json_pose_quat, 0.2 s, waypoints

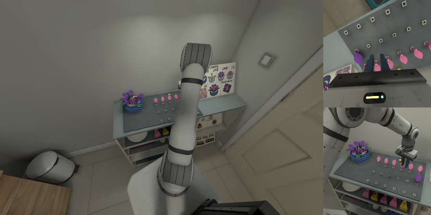R 478 -394 141, -4 3 -100, 55 83 1, 18. Camera -8 110 723, 58 -35 -73, -51 -86 0
{"arm": {"position": [0.478, -0.394, 0.141], "rotation": [0.021, -0.289, -0.957, -0.009], "gripper": 0.018}}

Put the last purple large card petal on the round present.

{"arm": {"position": [0.428, -0.473, 0.079], "rotation": [0.026, -0.155, -0.988, -0.005]}}
